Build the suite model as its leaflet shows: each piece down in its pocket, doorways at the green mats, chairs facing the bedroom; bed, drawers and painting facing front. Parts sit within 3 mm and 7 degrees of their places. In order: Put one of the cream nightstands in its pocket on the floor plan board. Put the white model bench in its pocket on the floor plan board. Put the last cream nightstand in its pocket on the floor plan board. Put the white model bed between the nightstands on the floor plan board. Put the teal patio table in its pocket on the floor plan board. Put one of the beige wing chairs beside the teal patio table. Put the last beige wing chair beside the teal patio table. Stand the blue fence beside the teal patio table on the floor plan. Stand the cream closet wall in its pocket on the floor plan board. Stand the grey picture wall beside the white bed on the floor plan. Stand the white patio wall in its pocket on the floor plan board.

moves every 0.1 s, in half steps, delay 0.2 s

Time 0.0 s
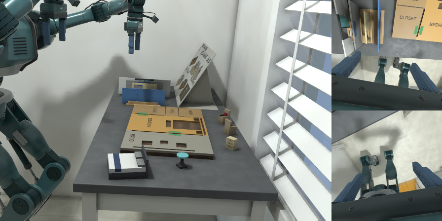C517 R405545560500600501486501401110e387525495 L469560633499600501486500401110e423523689

hold
B502498499
B506494498
B512489497
B519483495
B525477493
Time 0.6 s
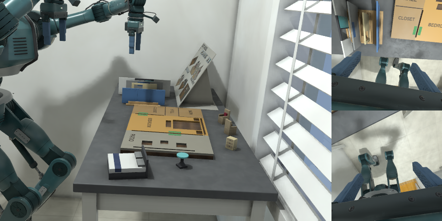C517 R406545558500600501486501401110e387525494 L471560631499600500485500401110e424523688

B529472491
B533469490
B535466490
B537464489
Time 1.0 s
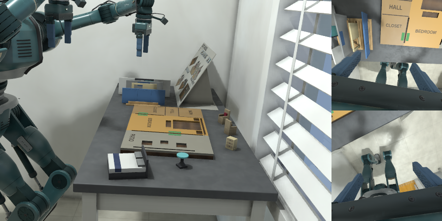C517 R415545545500600501483501401110e393524482 L481560616499600500483500401110e434523675

B538464489
B538465489
B537466489
B534467489
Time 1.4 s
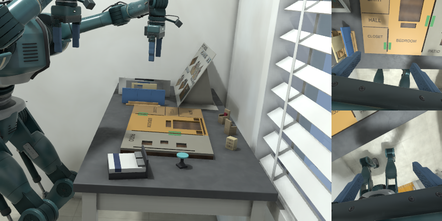C517 R426545524500600501480501402110e403524463 L495560593499600501480500402110e450523654

B531470491
B527475492
B522480494
B516485495
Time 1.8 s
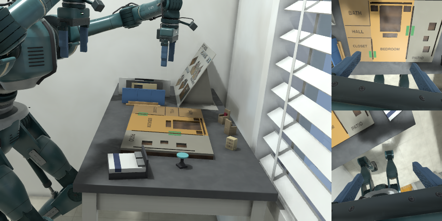C517 R436545505500600501477501403110e411525444 L506560572499600501477501403110e464523634

B510490497
hold
hold
hold
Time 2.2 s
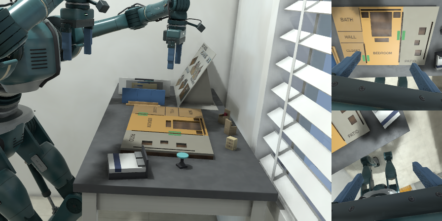C517 R440545497500600501476501403110e415525435 L511560563499600501476501403110e471523624

L499506520500498500460 B501499500
L499512539500496500460
L499518562500492500460
L499522579500490500460
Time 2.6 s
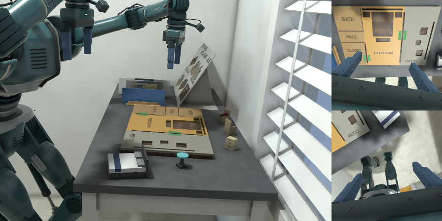C517 R440545498500600501476501403110e415525435 L511561567499600501477500403101e471524626

L497526592500488500462
L497528599500484500500
L497528602501482502500
L495528603501482502500
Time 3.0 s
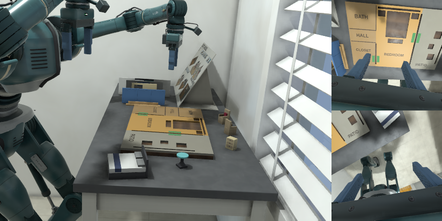C517 R440545498500600501476501403110e415525435 L510566584500600500485500401065e467528639

L497528602500480500500e455518567
L498528604500478500500e452516562
L497528602500478500500
L497530602501478502500
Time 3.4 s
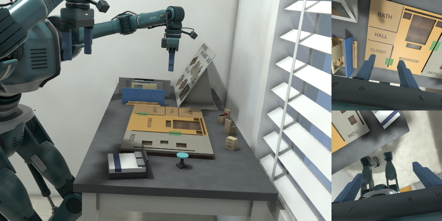C517 R440545498500600501476501403110e415524435 L510572606499600500500500400050e458533655

L497530602501478502500
L497528602500476500500
L497528602502476499500
L497528602502476499500
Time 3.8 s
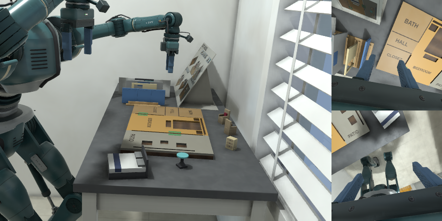C517 R440545498500600501476501403110e415525435 L508579628499600500516500401050e448537666

L497528602500476500500
L497528602500476500500
L497530602500478500500
L497530602500478500500
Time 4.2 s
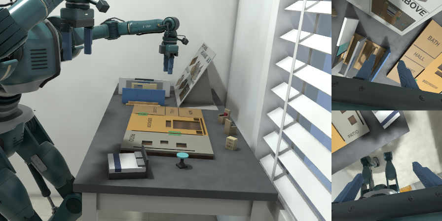C517 R440545498500600501476501403110e415525435 L507585651499600500534500406050e438542673

L497528602503478501500
L497528602503480501500
L497528602500482500500
L497528602500482500500
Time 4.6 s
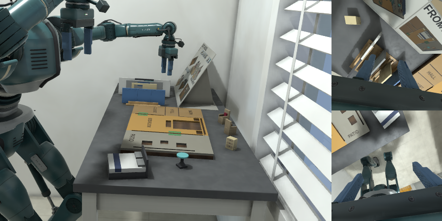C517 R440545498500600501476501403110e415525435 L507591673499600500549501413050e433544676

L498530596502484499500
L498532589502486499500e513498491
L499536572502490499500e517498489
L500538552502492499500e520504490
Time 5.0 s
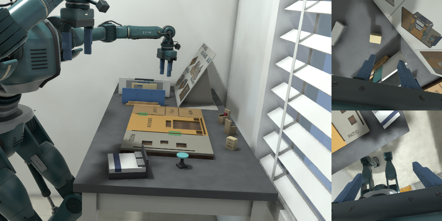C517 R440545498500600501476501403110e415525435 L506598694499600500560500420050e433545676

L501540531e513508491
L502538511e507508496
L501524502e502504499
hold
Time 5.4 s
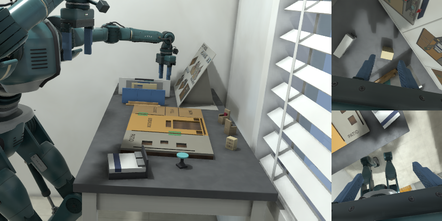C517 R440545498500600501476501403110e415525435 L505606704499600500564501423050e437546674

hold
hold
L500514496500498500500
L498528494
L498538497
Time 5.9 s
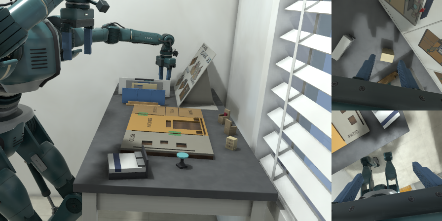C517 R440545498500600501476501403110e415524435 L505608704499600500563501423050e437546674

L500542500
L500538500
L500528500
L500514500
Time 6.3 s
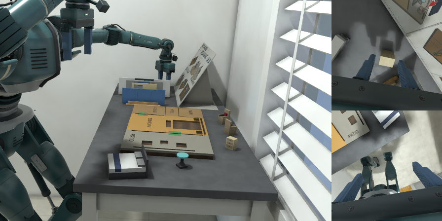C517 R440545498500600501476501403110e415524435 L505616704499600500564501423050e438548673

hold
hold
L500500500500500500471
hold
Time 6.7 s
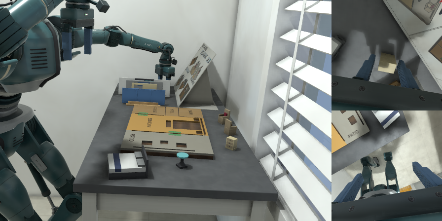C517 R440545498500600501476501403110e415524435 L505619704499600500564501423050e438549673

hold
hold
hold
hold
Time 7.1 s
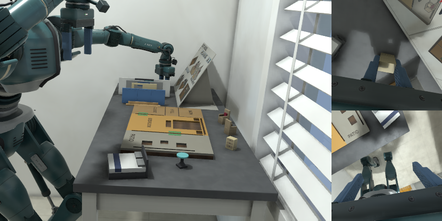C517 R440545498500600501476501403110e415524435 L505619704499600500564501423032e438549673

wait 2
L500480500
L500456500
L501432497500502500500
L502418489500506500500
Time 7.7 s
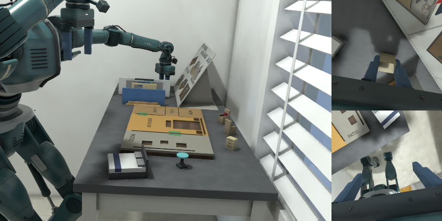C517 R440545498500600501476501403110e415524435 L505617704499600500564501423031e438549673

L506412472500508500500
L513414454500510500500
L520430430500512500500
L525454413499514503500
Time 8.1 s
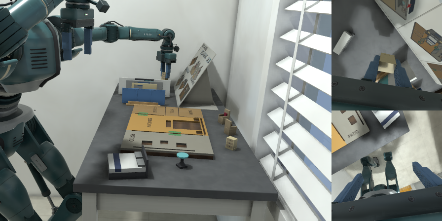C517 R440545498500600501476501403110e415524435 L506599699500600500561500420031e435545675

L530476402499516503500
L531490397498518501500e519488485
L530498395500518500500
L530500395499518498500
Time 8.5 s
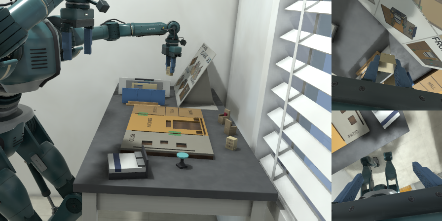C517 R440545498500600501476501403110e415524435 L512590680499600501551501414031e438543673

L530502395498518501500
L530502395498518501500
L530500395500518500500
L530500395499518498500
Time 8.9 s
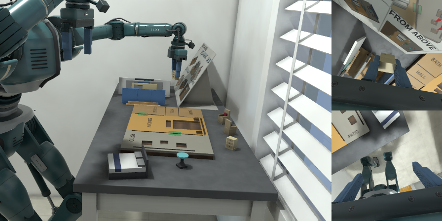C517 R440545498500600501476501403110e415525435 L519590658499600501539501408031e444541669

L530500395499518498500
L531500397500518500500
L531500397500520500500e545486445
L530500395498518501500e548490438
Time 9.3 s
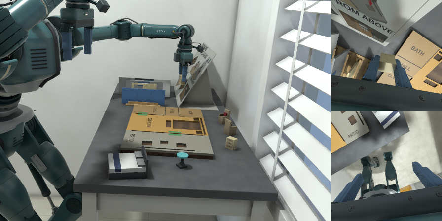C517 R440545498500600501476501403110e415525435 L525590635499600501526501404031e454540661

L528498396500516500500e546496435
L529504398499516498500e544498431
L529512398499516498500e541502426
L529522401500514500500e538506419
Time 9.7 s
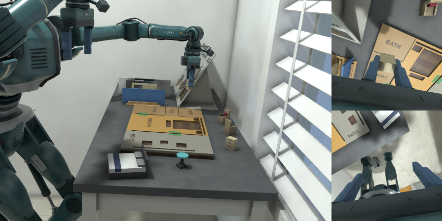C517 R440545498500600501476501403110e415524435 L532590613499600501513501401031e464538648

L526540414500512500500
L519558433499512498500
L512568459499508498500
L508568478500506500500
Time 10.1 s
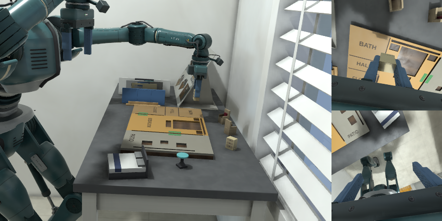C517 R440545497500600501476501403110e415525435 L538597593498600501503501400031e473540631

L505556492500504500500
L501542497
L500522500
L500508500
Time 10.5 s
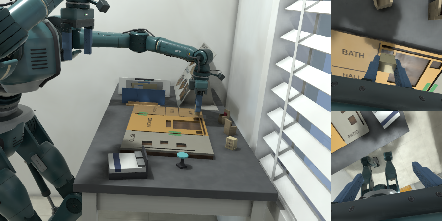C517 R440545498500600501476501403110e415524435 L539610588499600501499501400031e475547625

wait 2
L500500500
L500504500
L500508500
L500508500
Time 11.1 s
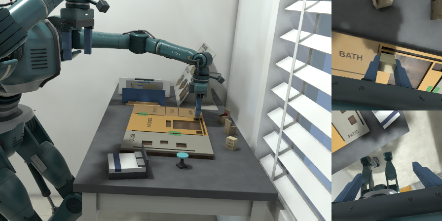C517 R440545498500600501476501403110e415525435 L539612588499600500499500400031e475548624

L500510500
L500510500
L500510500
L500510500
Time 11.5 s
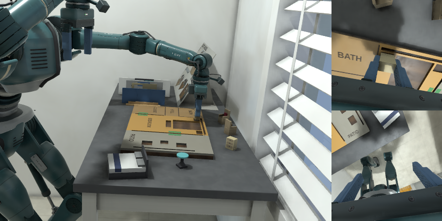C517 R440545498500600501476501403110e415525435 L539614588499600500499500400031e475549624

L500512500
L500514500
L500508500
hold
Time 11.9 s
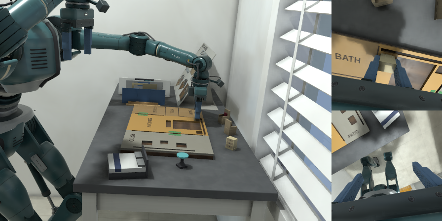C517 R440545498500600501476501403110e415525435 L539616588499600500499500400031e475550624

hold
L500502500
hold
hold
hold
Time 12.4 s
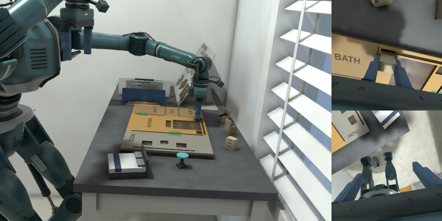C517 R440545498500600501476501403110e415525435 L539616588499600500499500400031e475550624

L500500500
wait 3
L500500500500500500515
L500500500500500500511
hold
hold
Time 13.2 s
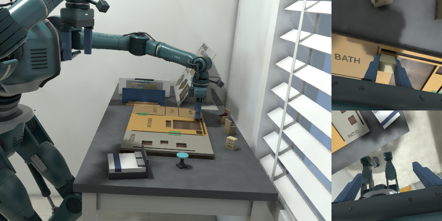C517 R440545498500600501476501403110e415525435 L539616588499600500499500400032e475550624

hold
L500490500
L500474500
L498454504500498500500
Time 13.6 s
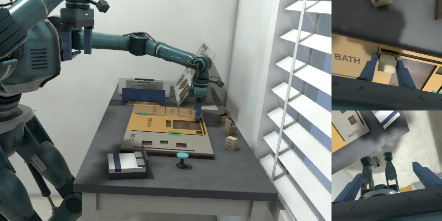C517 R440545498500600501476501403110e415525435 L539616588499600500499500400042e475550624

L497440509500494500496
L490436528500484500500
L479442552501470502500
L470458576501460502500
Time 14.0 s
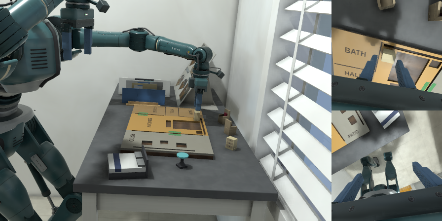C517 R440545498500600501476501403110e415525435 L539605590499600500502500400038e474546626

L465474589498452501500
L462488596498446501500
L463496598500442500500
L463500598500438500500
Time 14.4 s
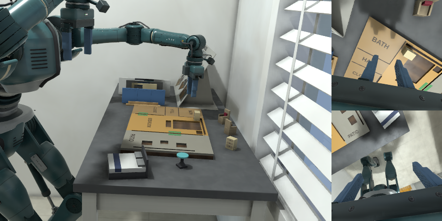C517 R440545498500600501476501403110e415525435 L532597607499600500534500406038e468541641

L463500595501436502500
L464500592501434502500
L465500589500434500500
L466500588500434500500
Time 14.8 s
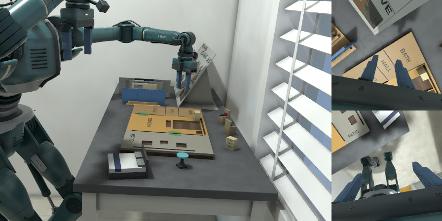C517 R440545498500600501476501403110e415525435 L524597627499600500573501431038e457542657

L467500585500434500500
L469500582500434500500
L469500584500432500500
L469500584501434502500
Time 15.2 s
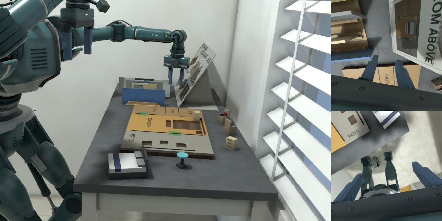C517 R440545498500600501476501403110e415525435 L516597646499600500597500475038e446543668

L468500583501434502500
L469500582500434500500
L468500583500434500500
L469500584500434500500
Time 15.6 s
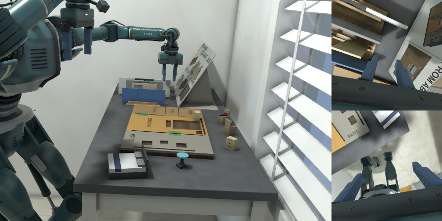C517 R440545498500600501476501403110e415525435 L509597664499600500597501525038e436545674

L467500585500432500500
L465500587500434500500
L465500589500434500500
L465500594500434500500
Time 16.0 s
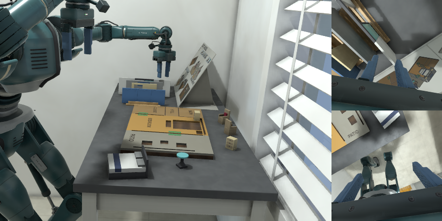C517 R440545498500600501476501403110e415525435 L502597682500600499573501569038e428546678

L463500595501436502500
L463502598501438502500
L463506598502442499500
L466514591502450499500
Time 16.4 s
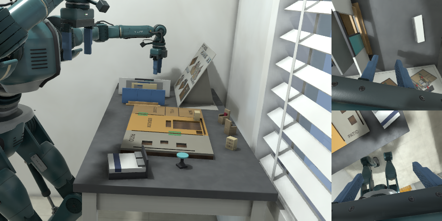C517 R440545498500600501476501403110e415525435 L494597703499600499531501595038e423546680

L468526583501456502500
L477538565501464502500
L485550543502472499500
L492550524502482499500
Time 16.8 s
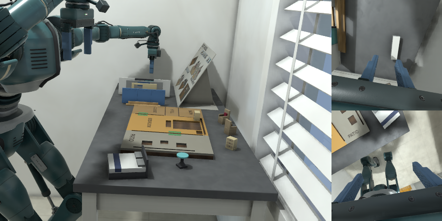C517 R440545498500600501476501403110e415525435 L486601722499600499495501600038e424546679

L495546510502490499500
L499530503
L500512500
L502502499500500500500
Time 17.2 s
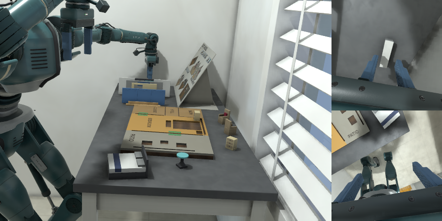C517 R440545498500600501476501403110e415525435 L484611726500600500483500598038e427548678

hold
L500500500
L499508498
L496518498499500503500
